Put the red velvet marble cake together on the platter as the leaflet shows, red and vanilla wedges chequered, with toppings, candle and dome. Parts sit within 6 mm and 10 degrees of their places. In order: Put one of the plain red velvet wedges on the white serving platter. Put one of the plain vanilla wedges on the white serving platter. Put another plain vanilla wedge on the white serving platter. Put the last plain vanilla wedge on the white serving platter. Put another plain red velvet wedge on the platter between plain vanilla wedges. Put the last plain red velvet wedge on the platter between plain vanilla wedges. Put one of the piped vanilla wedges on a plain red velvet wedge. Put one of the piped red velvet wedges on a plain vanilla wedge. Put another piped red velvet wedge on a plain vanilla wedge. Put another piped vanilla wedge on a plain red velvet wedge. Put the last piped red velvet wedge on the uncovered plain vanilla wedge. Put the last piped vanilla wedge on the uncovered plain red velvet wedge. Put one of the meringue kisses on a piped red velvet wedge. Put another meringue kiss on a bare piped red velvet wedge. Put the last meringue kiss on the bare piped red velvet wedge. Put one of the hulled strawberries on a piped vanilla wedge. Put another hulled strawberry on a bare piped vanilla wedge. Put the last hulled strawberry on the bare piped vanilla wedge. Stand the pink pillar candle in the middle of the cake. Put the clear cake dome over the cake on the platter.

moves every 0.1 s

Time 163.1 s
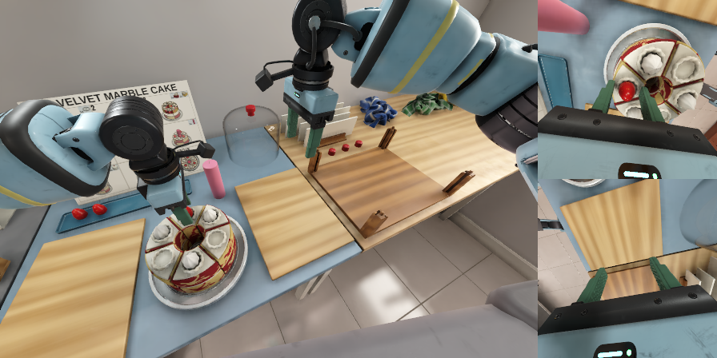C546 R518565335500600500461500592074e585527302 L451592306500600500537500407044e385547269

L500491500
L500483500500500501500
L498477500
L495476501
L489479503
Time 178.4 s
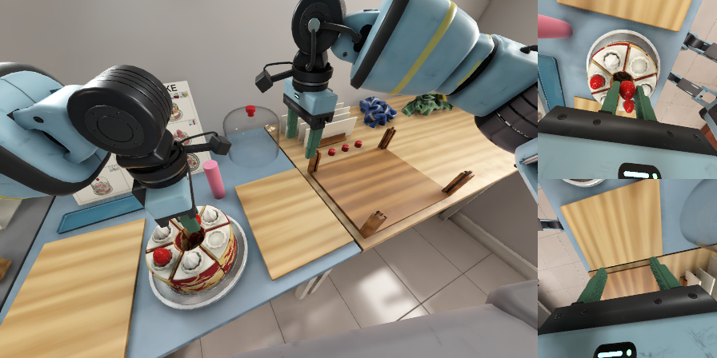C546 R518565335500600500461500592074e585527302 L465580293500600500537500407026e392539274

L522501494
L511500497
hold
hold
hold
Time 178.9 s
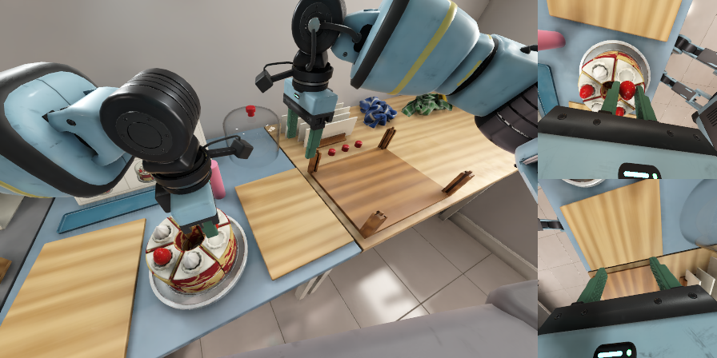C546 R518565335500600500461500592074e585527302 L471580292500600500537500407026e397538277

hold
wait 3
Re498503501 L499512501
L499523502
L499526501
L500523501
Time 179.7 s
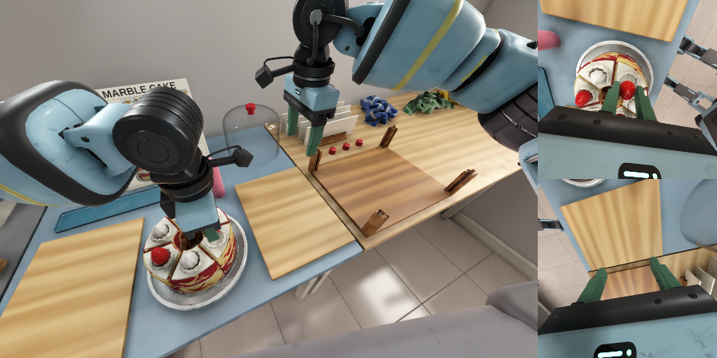C546 R518563335500600500461500592074e585526302 L471585292500600500537500407026e397542277

L500518500
L500510500
L500505500
hold
hold
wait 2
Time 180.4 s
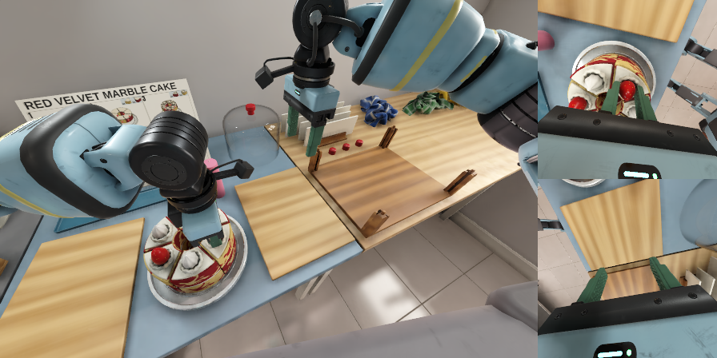C546 R518564335500600500461500592074e585526302 L471591292500600500537500407026e396545277

L500500500500500500500
hold
hold
hold
L500500500500500500517
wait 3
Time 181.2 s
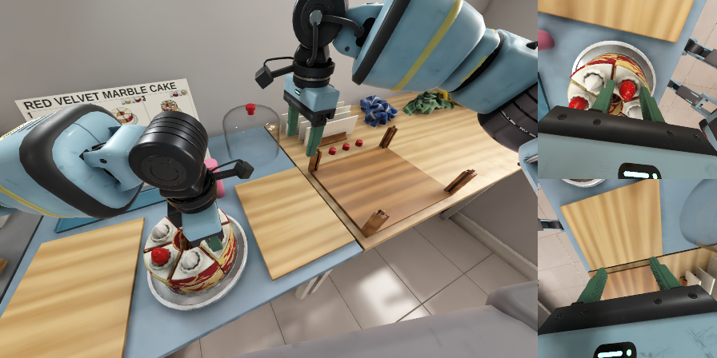C546 R518564335500600500461500592074e585526302 L471590292500600500537500407043e396545277

L500498500
L500492500499500500500
L500484501
L500478502
L499476504
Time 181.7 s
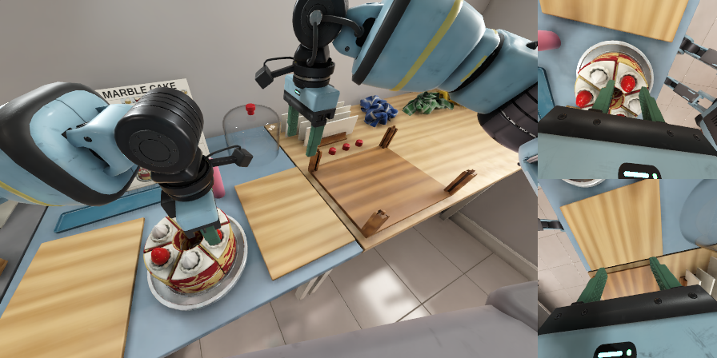C546 R518564335500600500461500592074e585526302 L471583292500600500537500407043e397542277

L497477510
L494483519
L491490534e502483499
L488496547e503485500
L486498555e507493503
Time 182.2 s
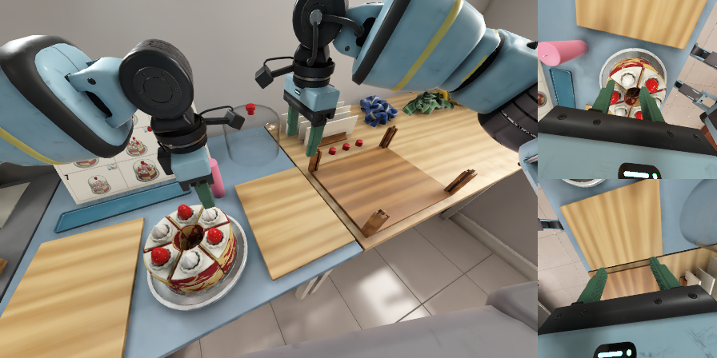C546 R518563335500600500461500592074e585526302 L466576309500600499537499407043e398534277

L485501557e511501506
L484502559e517500509
L485504555
L488505547
L491505536
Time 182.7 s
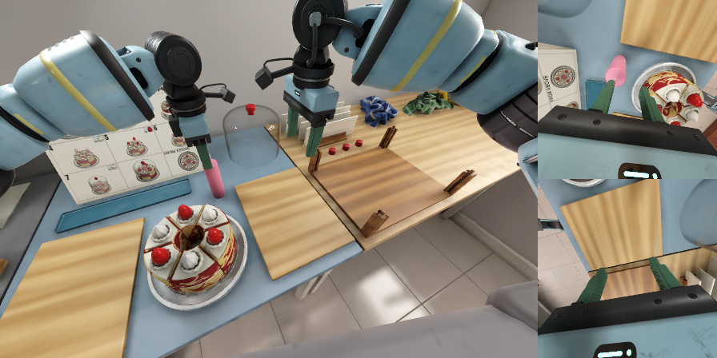C546 R518564335500600500461500592074e585526302 L459578338500600499537499407043e407535282

L494503523
L497502512
L499502505
hold
hold
hold
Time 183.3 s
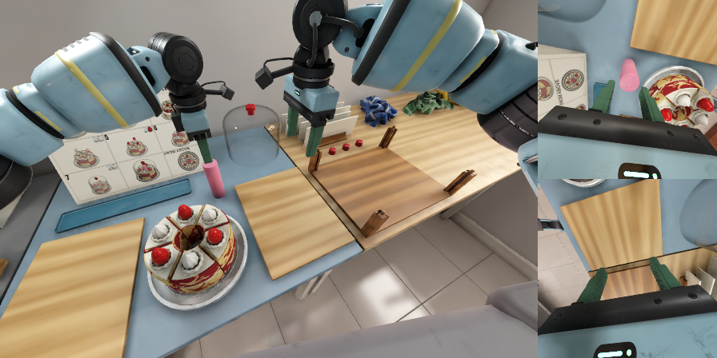C546 R518564335500600500461500592074e585526302 L457579343500600500537500407043e410536283

hold
L502510499500500500514
L504520498
L504527499
L502526500e497510499
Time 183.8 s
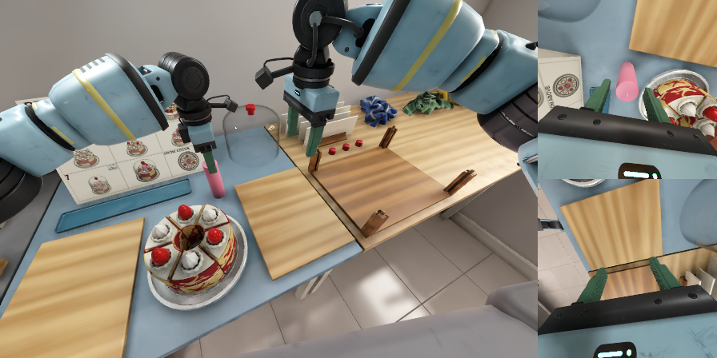C546 R518564335500600500461500592074e585526302 L459588342500600500537500407057e410540283

L500521500
L499512500
L500506500
hold
hold
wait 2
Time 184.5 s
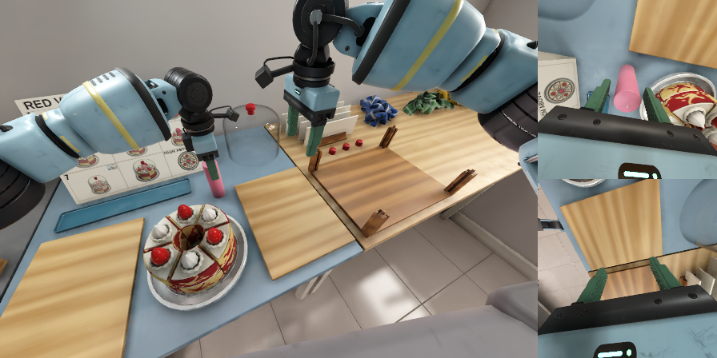C546 R518563335500600500461500592074e585526302 L459592342500600500537500407057e410542283

L500500500500500500473
hold
hold
hold
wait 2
L500493499
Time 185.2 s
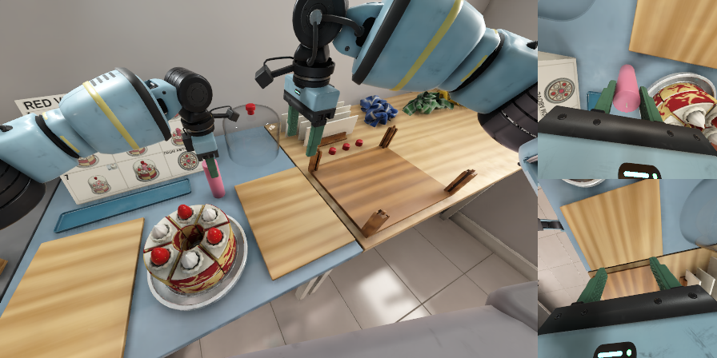C546 R518563335500600500461500592074e585526302 L459592342500600500537500407039e410542283

L500481497
L500467489
L499456478
L498452468e482475490
L498452462e480473486
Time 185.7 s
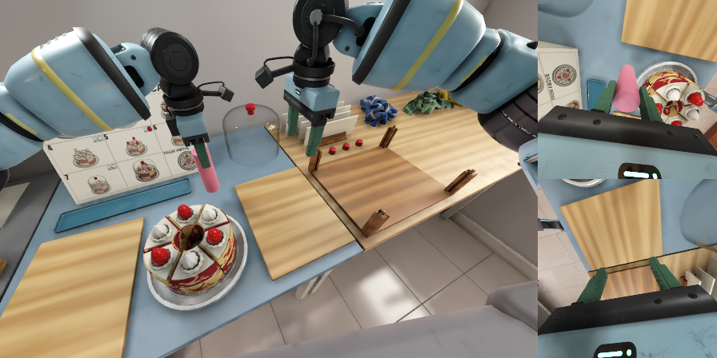C546 R518563335500600500461500592074e585526302 L458577335500600500537500407039e404533280

L498455458500501500500e480468483
L498458454e480463479
L497467449e479468477
L497481445e477480477
L497496447e478492481
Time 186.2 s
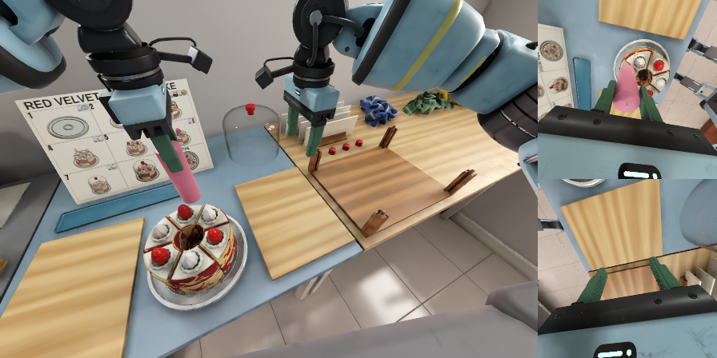C546 R518564335500600500461500592074e585526302 L457556311500600501536501407039e393518269

L498510456e481502486
L499516469
L499514482
L500508492
hold
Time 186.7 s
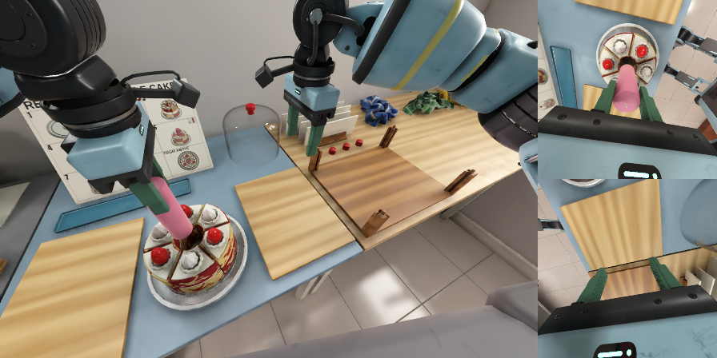C546 R518563335500600500461500592074e585526302 L457561293500600500536500407039e386520265

hold
hold
hold
hold
L500511500
L500523500
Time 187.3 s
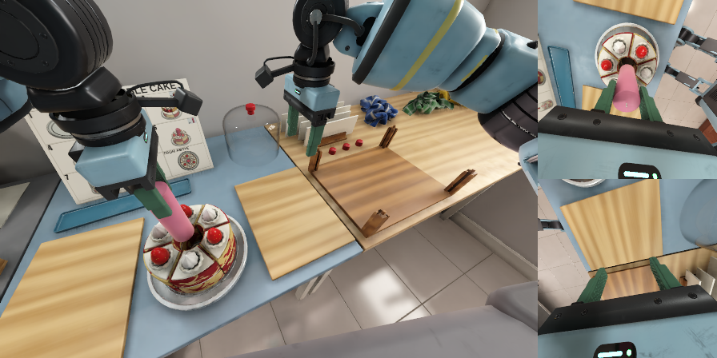C546 R518563335500600500461500592074e585526302 L457564293500600500536500407039e386521265

L500532500
L500537500e497517503
L500540500e498517503
L499537500e497517502
L499529500e499514502
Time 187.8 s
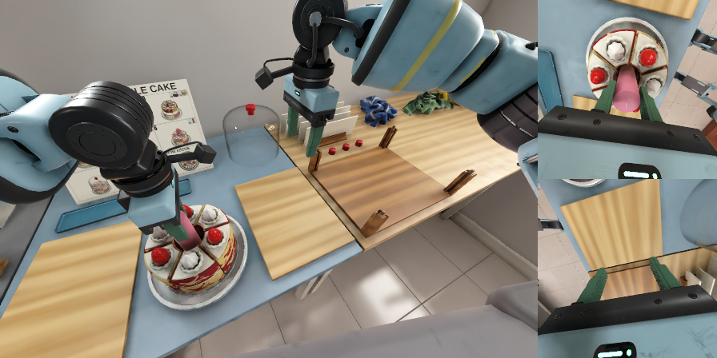C546 R518564335500600500461500592074e585526302 L456585293500600500536500407039e384531267

L500521500
L501513500
L500511500
L499511500499499500500
hold
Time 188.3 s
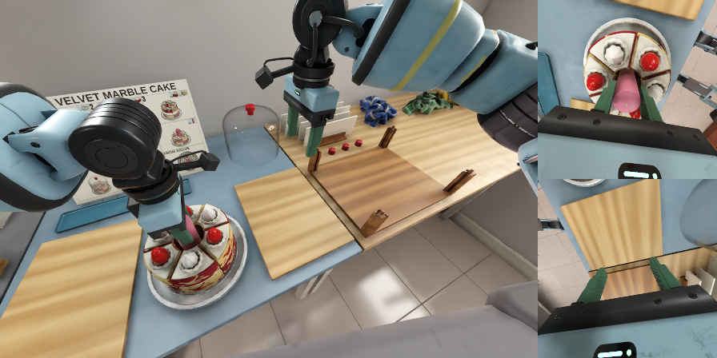C546 R518564335500600500461500592074e585526302 L457587293500600501536501407039e384533268

L497510499
hold
hold
L497502498
L497496497
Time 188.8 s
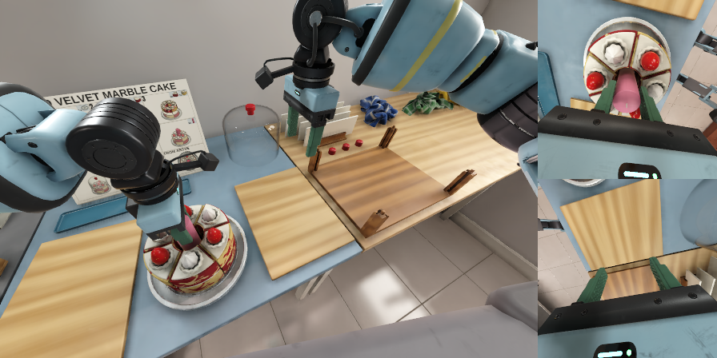C546 R518564335500600500461500592074e585526302 L457587293500600500537500407039e384533267

L498499498
L500505499
L501508500
L501509500
L500510500
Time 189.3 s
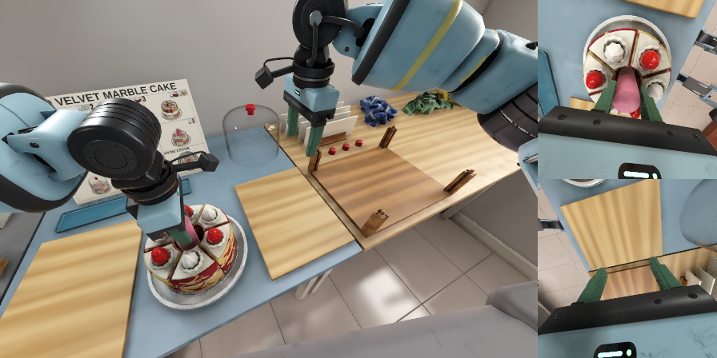C546 R518564335500600500461500592074e585526302 L457587293500600500537500407039e384533268

hold
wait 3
L499503499
L499498499
L499500499
L499505499
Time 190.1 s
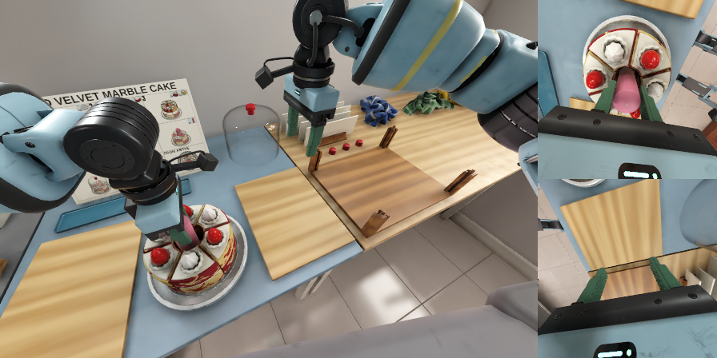C546 R518564335500600500461500592074e585526302 L457587293500600500537500407039e384533267

L500507499
L500509500
hold
hold
L499509499
hold
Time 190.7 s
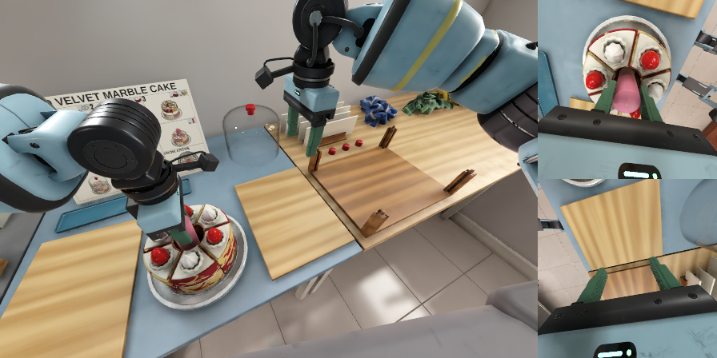C546 R518564335500600500461500592074e585526302 L457587293500600500537500407039e384533268

hold
L499502499
L499497499
L499500499e500496499
L500504499
L500506500
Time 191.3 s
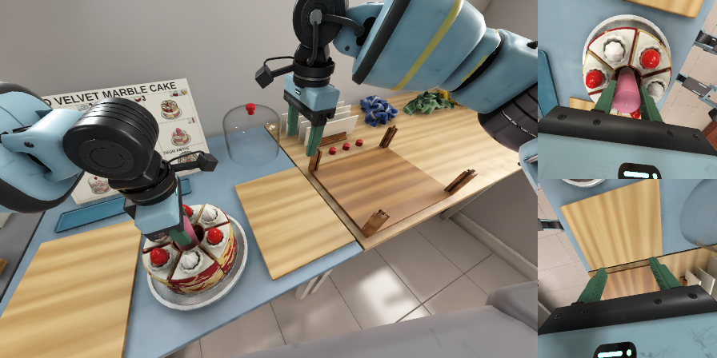C546 R518563335500600500461500592074e585526302 L456587293500600500537500407039e384532267

L500508500
hold
hold
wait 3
L500504500
L500502500
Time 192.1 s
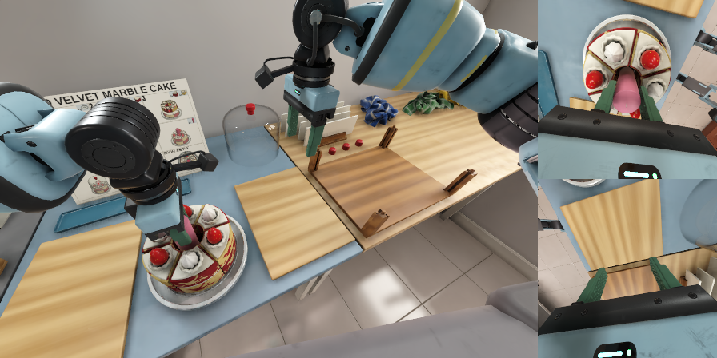C546 R518563335500600500461500592074e585526302 L456587293500600500537500407039e384532267

L500504500
L500507500
hold
hold
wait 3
L500496500
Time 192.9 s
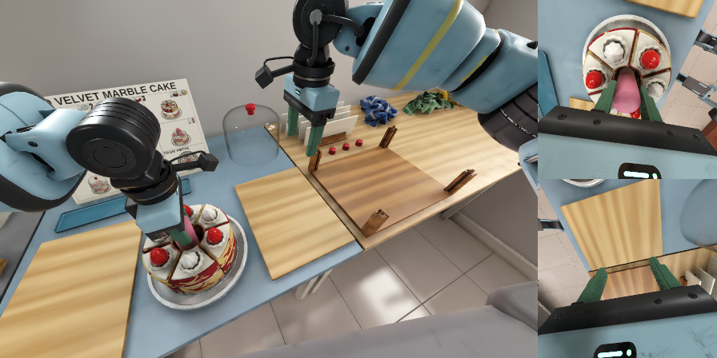C546 R518563335500600500461500592074e585526302 L457587293500600500537500407039e384533267

L501484500
L501476501
L501477501
L501483501
L500489500
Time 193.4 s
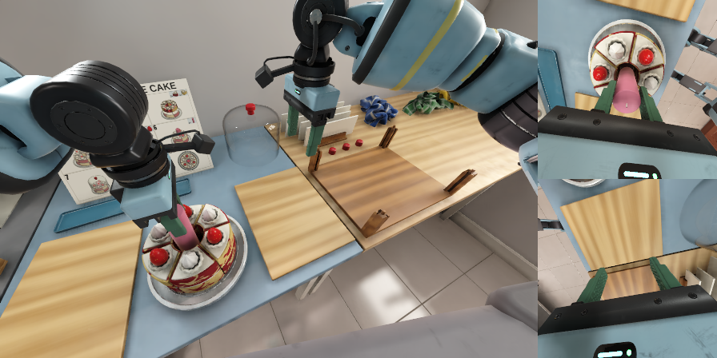C546 R518563335500600500461500592074e585526302 L457578293500600500537500407039e385528267

L500494500
hold
hold
hold
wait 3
L501496500502500496500
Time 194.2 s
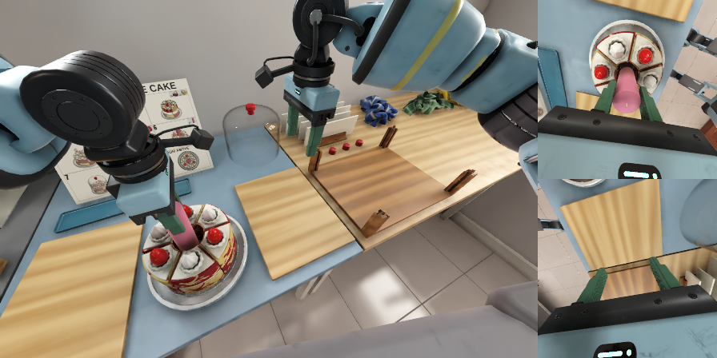C546 R518563335500600500461500592074e585526302 L457576293500600500537500407039e385528267

L501493500503500493500e489499490
L500491500502500495500
L500491500
L500492500
L500492500
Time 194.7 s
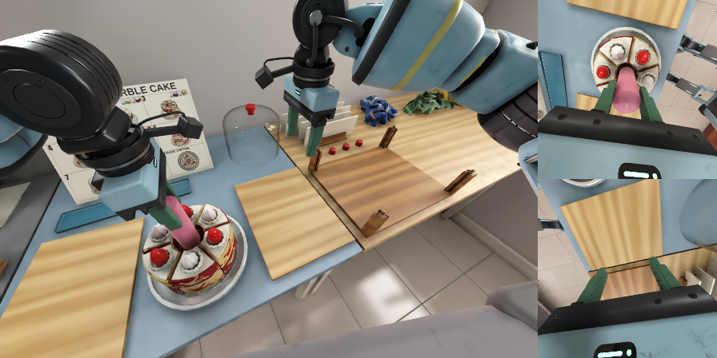C546 R518564335500600500461500592074e585526302 L457572293507600503537500407039e382527264

hold
L500498500
hold
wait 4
L500511501
L500523501
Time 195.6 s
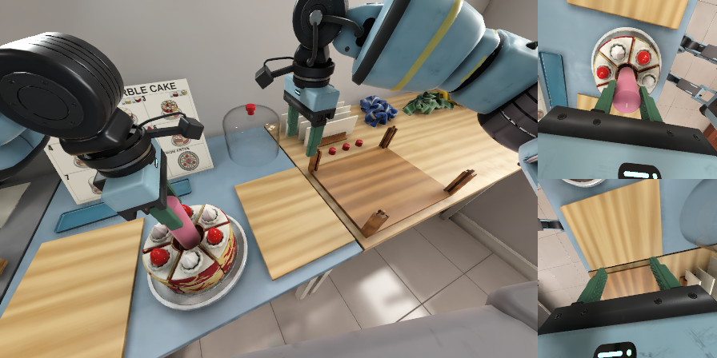C546 R518564335500600500461500592074e585526302 L457574293506600503537500407039e382527264

L500529501
L500529501
L500523500
L500515499e499505500
L500507500e498501499
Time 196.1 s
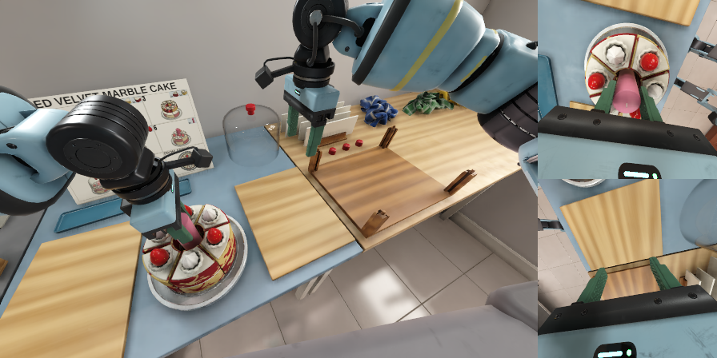C546 R518564335500600500461500592074e585526302 L457586293506600503537500407039e382534265

Le499498499
L500499500
hold
hold
hold
L500501500
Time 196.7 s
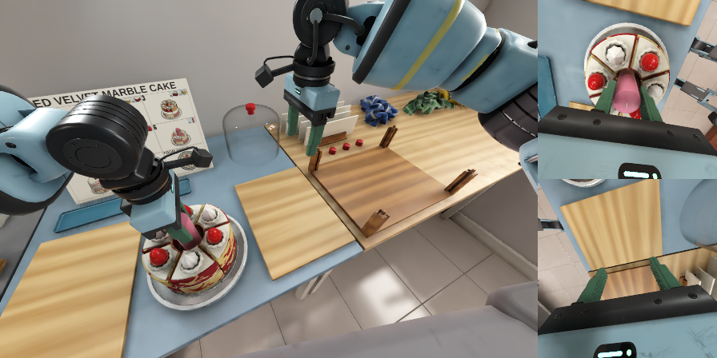C546 R518563335500600500461500592074e585526302 L457586293506600503537500407039e382533265

L500503500
L500504500
L500504500
L500504500
L500504500
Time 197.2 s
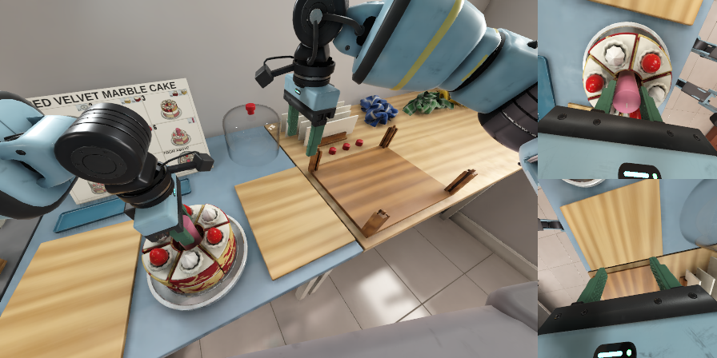C546 R518563335500600500461500592074e585526302 L457588293506600503537500407039e382534265

L500504500
L500504500
L500500500
hold
hold
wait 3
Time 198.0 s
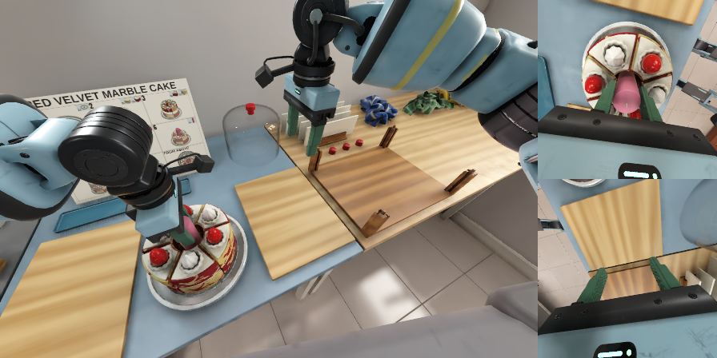C546 R518563335500600500461500592074e585526302 L457589293506600503537500407039e382535265

L500500500500500500519
hold
hold
hold
hold
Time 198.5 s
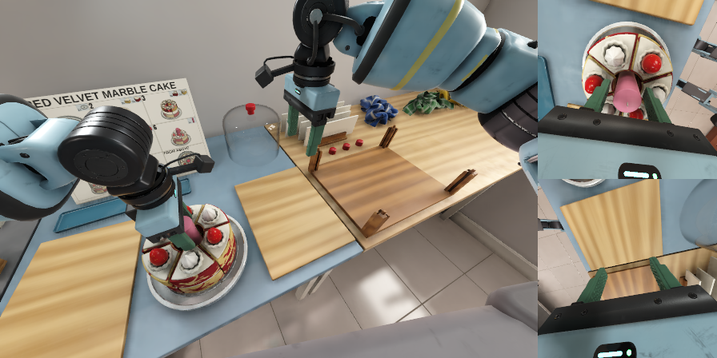C546 R518563335500600500461500592074e585526302 L457589293506600503537500407058e382535265

L499496500499500502500
L498489499498500505500
L498480499498500505500
L497473499499500503500
L493473499
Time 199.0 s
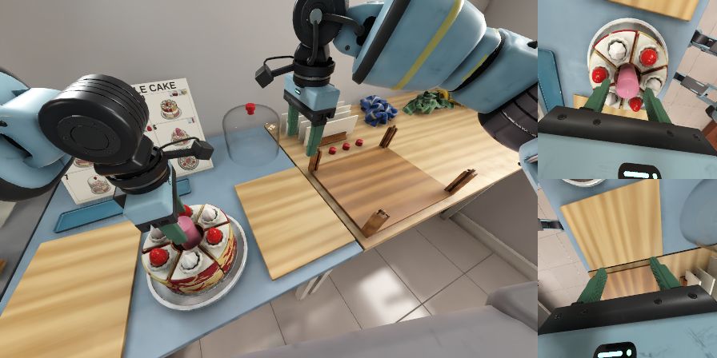C546 R518563335500600500461500592074e585526302 L456580293500600500537500407058e384530266

L487476498
L473482497
L455485495e471498467
L444489493e466501458
L440491492
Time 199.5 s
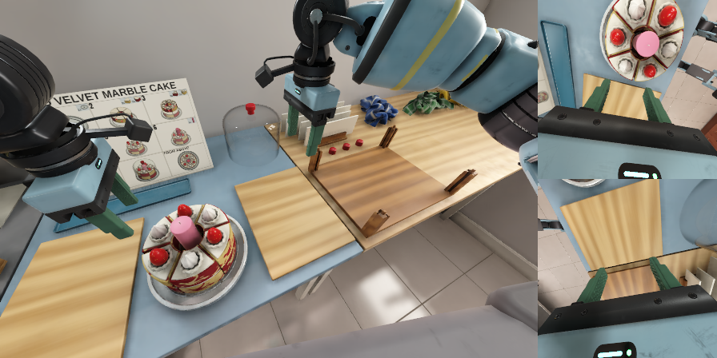C546 R518563335500600500461500592074e585526302 L435571291501600500537500407058e372528252

L439492493
L438493493
L439492493
L438492493
L439493493
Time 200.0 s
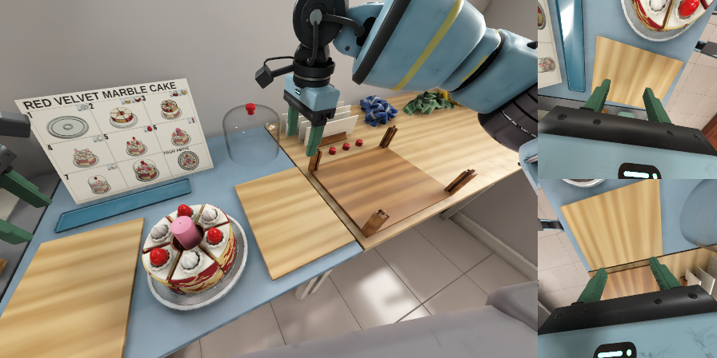C546 R518563335500600500461500592074e585526302 L401567286501600500537500407058e359535228

L439493493e492504466
L444493494
L452494494
L465496496
L479497498
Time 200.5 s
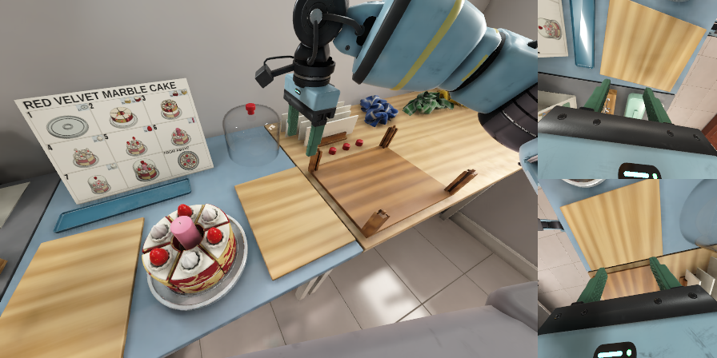C546 R518563335500600500461500592074e585526302 L376564283501600500537500407058e356537215

L490499500
L497500500
hold
L500500500
hold
B500499503
B500496511
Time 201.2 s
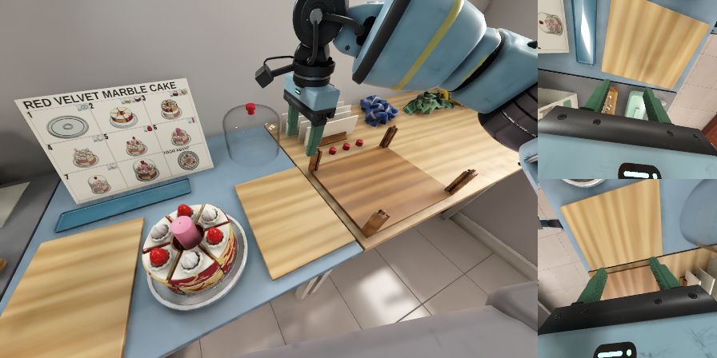C546 R518563335500600500461500592074e585526302 L374564283500600500537500407058e356537214

B500493521
B500490532
B501486543
B501483551
B501480559
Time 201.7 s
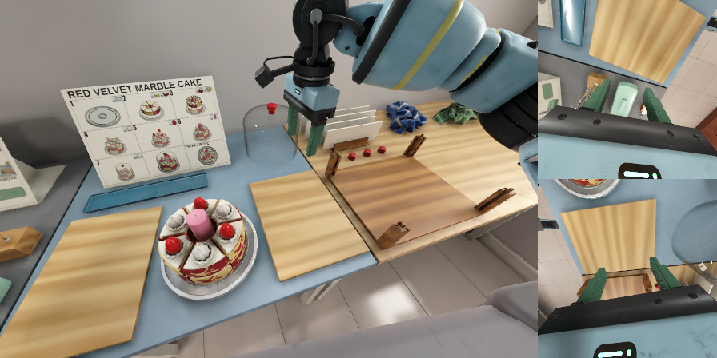C546 R518563335500600500461500592074e585526302 L374564283500600500537500407058e356537214

B501478565
B502477571
B502476576
B502475578
B502474579
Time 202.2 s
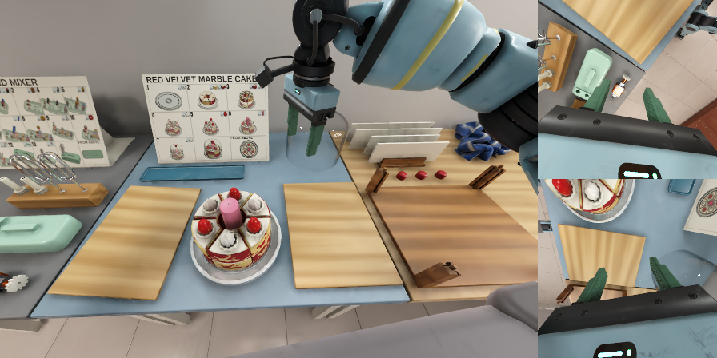C546 R518563335500600500461500592074e585526302 L374564283500600500537500407058e356537214

B502474578
B502475577
B501476573
B501478568
B501480561
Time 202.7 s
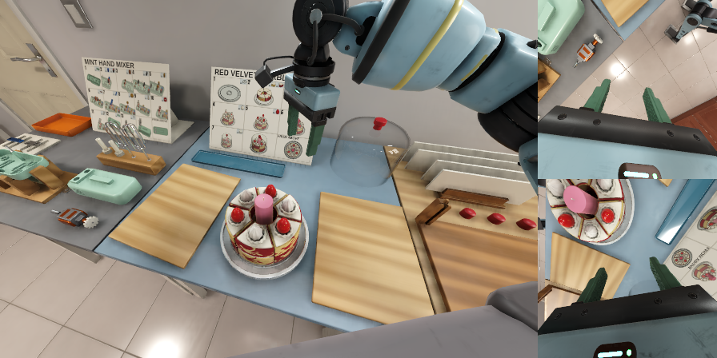C546 R518563335500600500461500592074e585526302 L374564283500600500537500407058e356537214

B501482553
B501485544
B501489535
B500492526
B500496514
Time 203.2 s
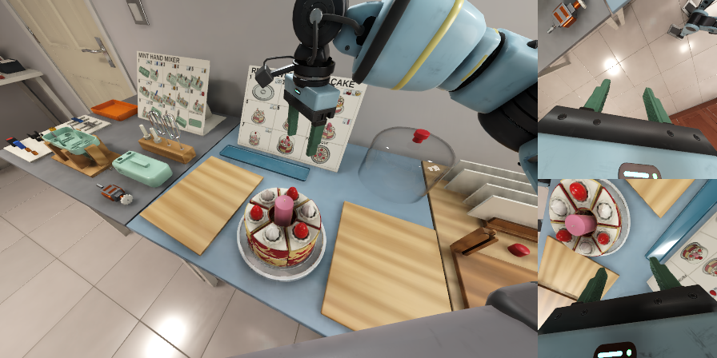C546 R518563335500600500461500592074e585526302 L374564283500600500537500407058e356537214

hold
hold
R512498503500500500483 B500500500
R528495506
R545492510e531496488
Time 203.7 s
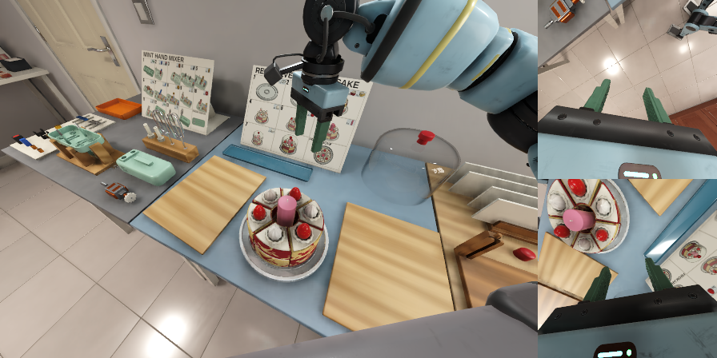C546 R524562336500600500461500592057e589526301 L374564283500600500537500407058e356537214

R555491513e536491483
R559492514e537495481
R562494515
R563497515
R562499515
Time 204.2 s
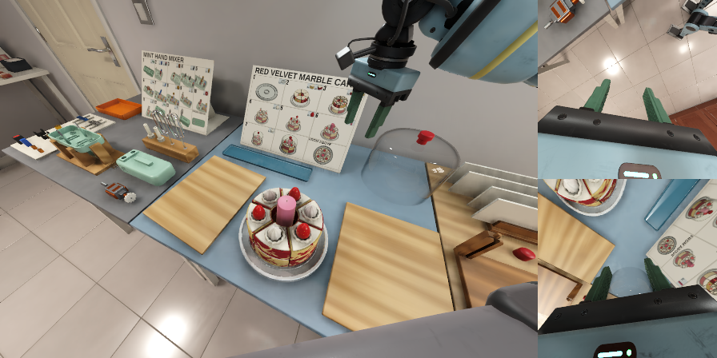C546 R556559343499600500461500592057e608525291 L374564283500600500537500407058e356537214

R562502515
R562504514501500499500
R562507514
R561508514e515504488
R553509513e510501491
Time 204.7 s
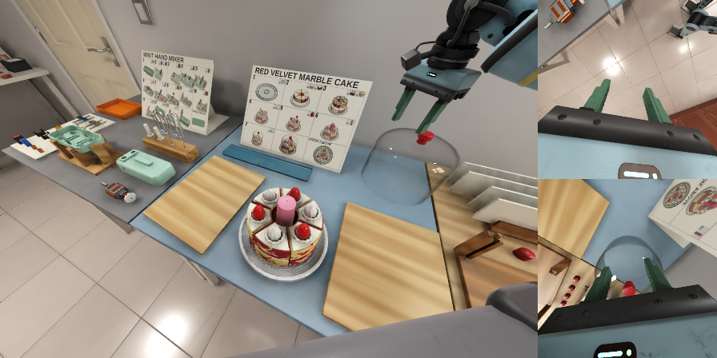C546 R590562351500600500461500592057e619529284 L374564283500600500537500407058e356537214

R544508511
R530507507
R517504504
R508502502
hold
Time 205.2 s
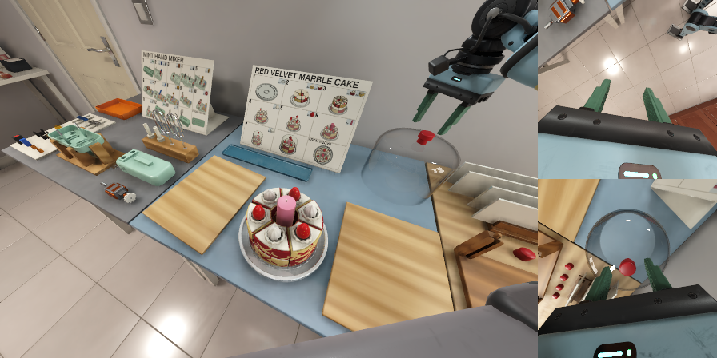C546 R604564354500600500461500592057e621530282 L374564283500600500537500407058e356537214

hold
hold
hold
R505506501
R510514502
R508522502
